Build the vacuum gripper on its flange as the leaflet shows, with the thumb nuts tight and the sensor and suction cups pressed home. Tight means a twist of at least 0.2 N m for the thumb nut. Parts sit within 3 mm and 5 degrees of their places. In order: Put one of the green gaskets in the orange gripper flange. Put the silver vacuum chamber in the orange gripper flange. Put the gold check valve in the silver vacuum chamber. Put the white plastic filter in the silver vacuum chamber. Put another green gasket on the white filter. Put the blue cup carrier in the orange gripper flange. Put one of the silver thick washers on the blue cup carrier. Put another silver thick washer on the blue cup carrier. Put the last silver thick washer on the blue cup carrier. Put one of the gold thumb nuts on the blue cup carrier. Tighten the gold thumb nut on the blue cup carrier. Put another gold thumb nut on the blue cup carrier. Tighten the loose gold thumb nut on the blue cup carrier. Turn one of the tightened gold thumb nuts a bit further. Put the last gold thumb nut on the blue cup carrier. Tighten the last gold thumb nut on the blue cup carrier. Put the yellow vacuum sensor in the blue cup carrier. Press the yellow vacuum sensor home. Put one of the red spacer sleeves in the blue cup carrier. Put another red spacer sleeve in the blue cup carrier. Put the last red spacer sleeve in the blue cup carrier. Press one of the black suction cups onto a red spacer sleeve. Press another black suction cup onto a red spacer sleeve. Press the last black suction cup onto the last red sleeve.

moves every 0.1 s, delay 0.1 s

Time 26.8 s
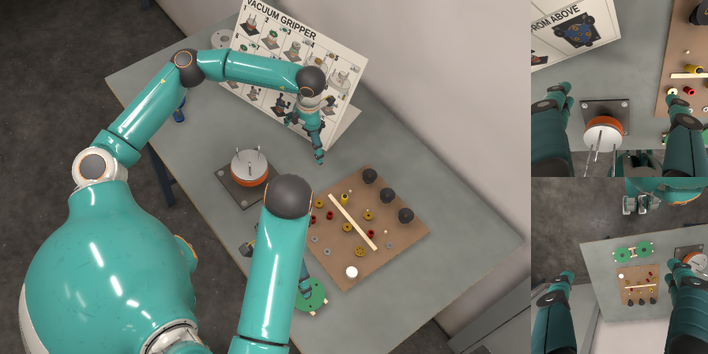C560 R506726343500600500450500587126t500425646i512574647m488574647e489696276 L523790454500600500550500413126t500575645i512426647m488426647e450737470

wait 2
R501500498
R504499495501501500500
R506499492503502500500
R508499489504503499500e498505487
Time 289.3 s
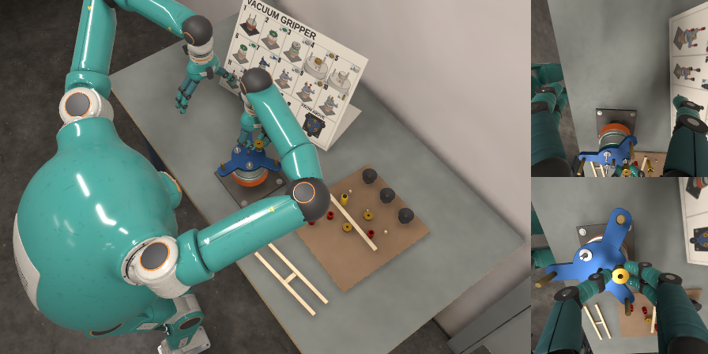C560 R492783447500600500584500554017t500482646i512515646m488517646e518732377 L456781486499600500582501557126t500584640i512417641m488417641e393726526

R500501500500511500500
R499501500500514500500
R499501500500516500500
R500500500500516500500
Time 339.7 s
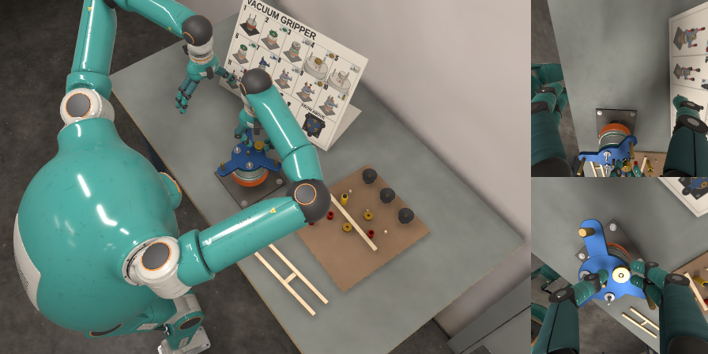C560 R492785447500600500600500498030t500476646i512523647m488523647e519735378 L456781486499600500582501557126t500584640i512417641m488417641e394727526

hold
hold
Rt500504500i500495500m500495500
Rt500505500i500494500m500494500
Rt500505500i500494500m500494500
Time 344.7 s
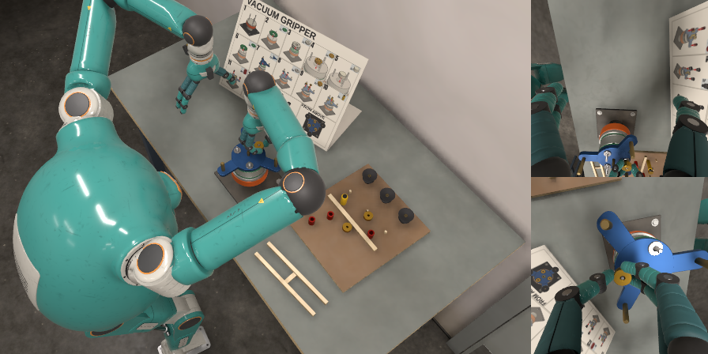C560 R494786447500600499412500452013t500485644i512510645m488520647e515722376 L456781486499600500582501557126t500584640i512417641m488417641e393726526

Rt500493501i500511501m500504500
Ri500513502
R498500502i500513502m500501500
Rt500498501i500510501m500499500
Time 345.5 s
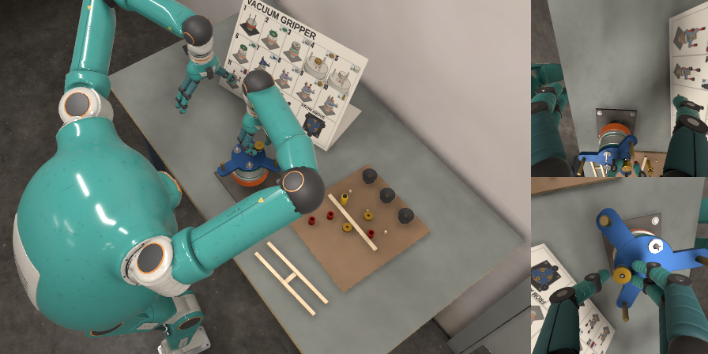C560 R493786447500600500412500452030t500477646i512525647m488523647e515722376 L456781486499600500582501557126t500584640i512417641m488417641e393726526

R500496500
R501492500
R501488500
R500482500
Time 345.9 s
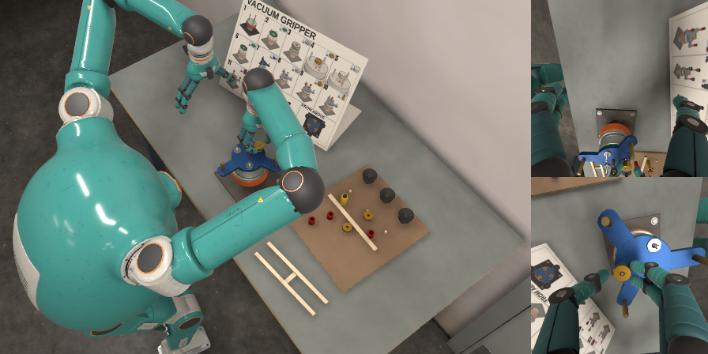C560 R494783447500600500412500452029t500477645i512523647m488522647e514721376 L456781486499600500582501557126t500584640i512417641m488417641e393726526

R501478499500499500500
R507481494500495500500
R514486488500490500500
R520492483500486501500
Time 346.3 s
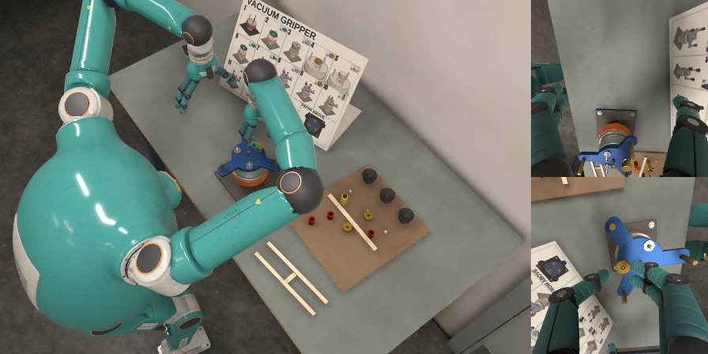C560 R495776447500600500414500449029t500477645i512523647m488522647e514718374 L456781486499600500582501557126t500584640i512417641m488417641e393726526

R524497481500484501500
R525500480500483500500
R524500480500483500500
R524500480500483500500
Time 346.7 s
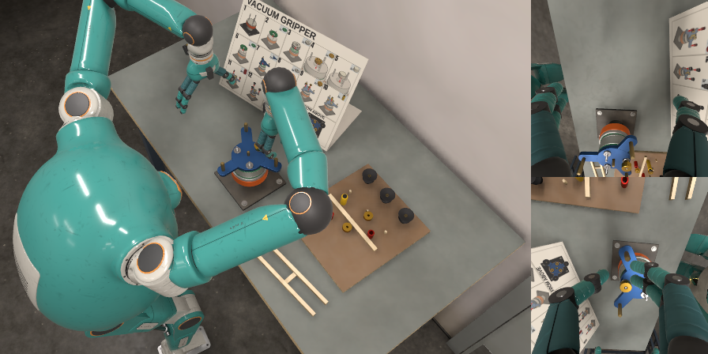C560 R505774437499600500430500429029t500477645i512523647m488522647e517720365 L456781486499600500582501557126t500584640i512417641m488417641e393726526

R525501479500483500500
R525503480500483500500
R524507481500483499500
R525512481500483499500
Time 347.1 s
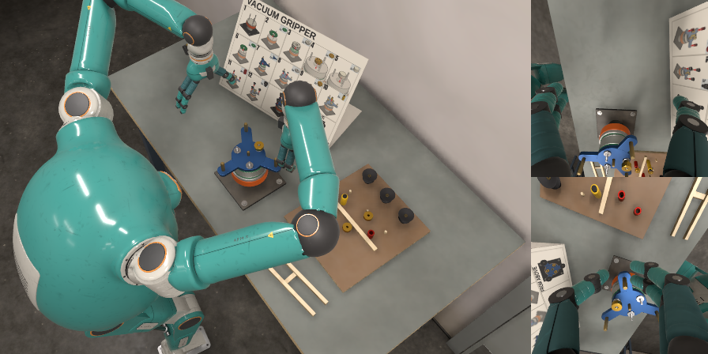C560 R515774430499600500447500415029t500477645i512523647m488522647e520724355 L456781486499600500582501557126t500584640i512417641m488417641e393726526

R526515482499483500500e504509482
R526517482499483500500 Le500503501
R526518481500483500500e503511482
R525520480500483500500
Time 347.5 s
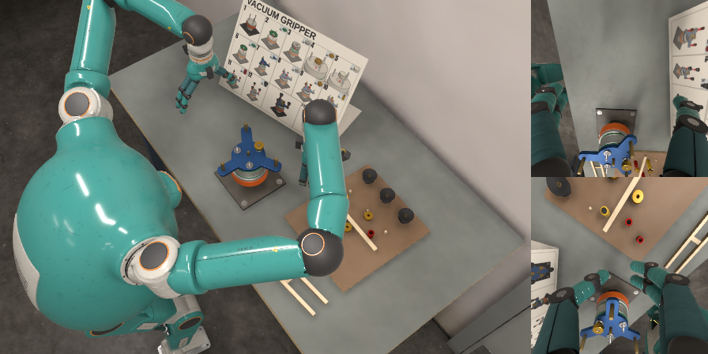C560 R526780422500600500471500404029t500477645i512523647m488522647e522728347 L456781486499600500582501557126t500584640i512417641m488417641e393726526

R526514482501482499500
R526518482500482500500
R526518482500483500500
R526518482500483500500
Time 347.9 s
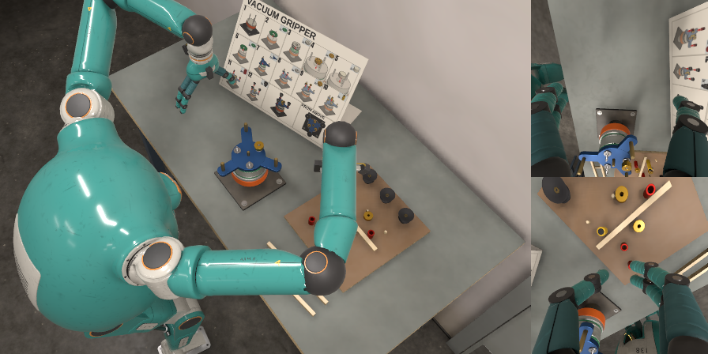C560 R538789412499600500500500400029t500477645i512523647m488522647e523734340 L456781486499600500582501557126t500584640i512417641m488417641e393727526

R525518482500483500500
R521519484500484499500
R517520487500485499500
R512525490500488500500
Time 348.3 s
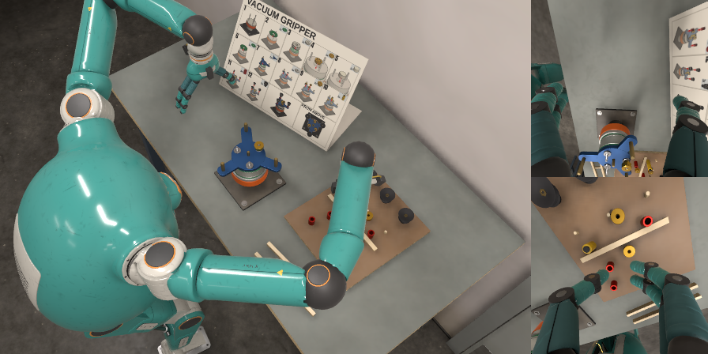C560 R548797405500600500524500403029t500477645i512523647m488522647e524738335 L456781486499600500582501557126t500584640i512417641m488417641e394727526

R507529492500491500500e501509495
R504525494500494500500
R502515497500496500500
R501508499
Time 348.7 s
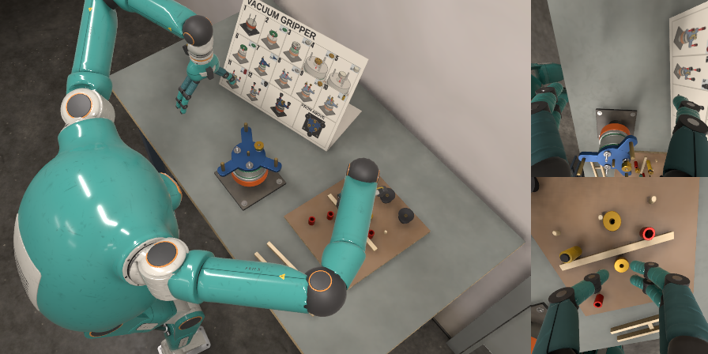C560 R551808402499600500536500407029t500477645i512523647m488522647e524743332 L456781486499600500582501557126t500584640i512417641m488417641e394727526

R500507500500499500500
R500504500
hold
hold
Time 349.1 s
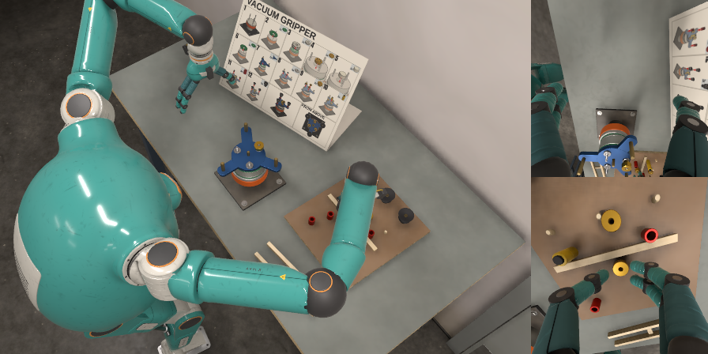C560 R551810401499600500538500407029t500477645i512523647m488522647e524744332 L456781486499600500582501557126t500584640i512417641m488417641e394727526

R499503500500500499500t500498500i500502500m500502500
R499507500
R499509500t500498500
R500508501
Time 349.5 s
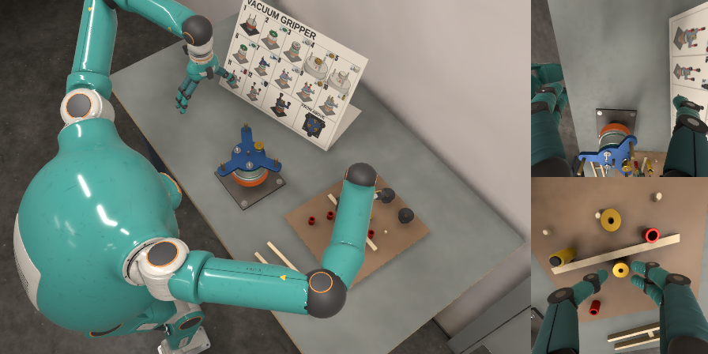C560 R551812401500600500537500407032t500475645i512524647m488524647e524744332 L456781486499600500582501557126t500584640i512417641m488417641e394727526

R500507501
R500505500
R500503500
hold
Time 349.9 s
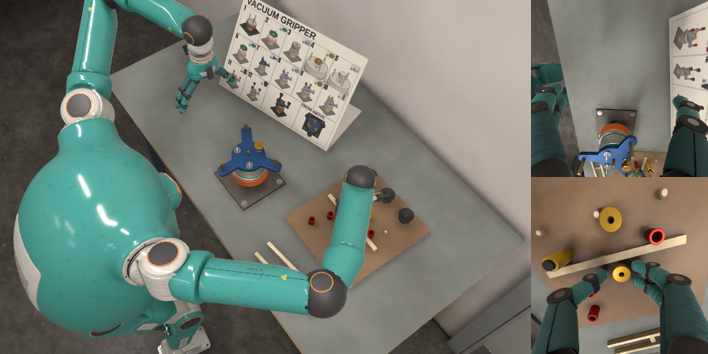C560 R551814402500600500538500407033t500474645i512524647m488524647e525746332 L456781486499600500582501557126t500584640i512417641m488417641e394727526

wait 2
Rt500505500i500495500m500494500
hold
Ri500495500m500494500
Rt500505500i500495500m500494499
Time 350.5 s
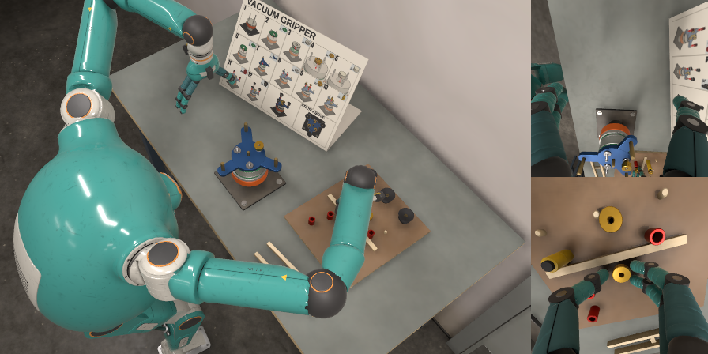C560 R551815402500600500538500407026t500478645i512521647m488521647e525746332 L456781486499600500582501557126t500584640i512417641m488417641e394727526

Rt500505500i500495500m500494499
Ri500495500m500494500
Rt500501499i500499499m500498499
Rt500505498i500496498m500496498
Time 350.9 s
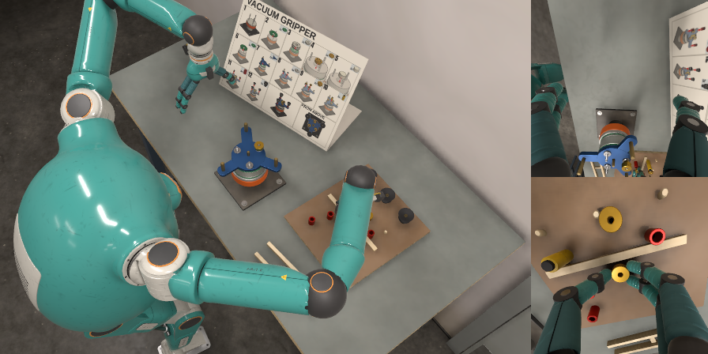C560 R551815402500600500538500407019t500481646i512518647m488517647e525746332 L456781486499600500582501557126t500584640i512417641m488417641e394727526

Rt500509496i500494497m500494497
Rt500510496i500493497m500493497
Ri500493498m500493498
hold
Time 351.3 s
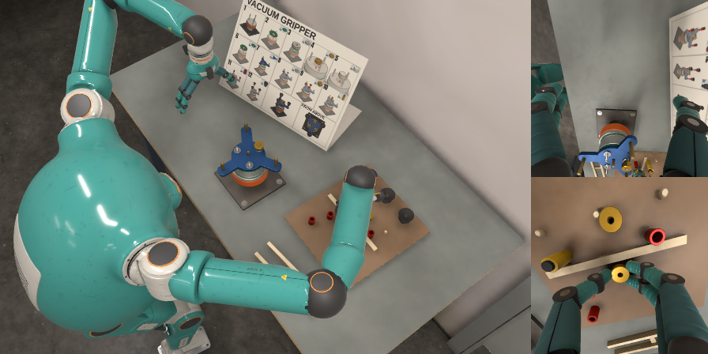C560 R551815402500600500538500407017t500482645i512517646m488516646e525746332 L456781486499600500582501557126t500584640i512417641m488417641e394727526

Rt500509497
hold
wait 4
R500499500
R500498500
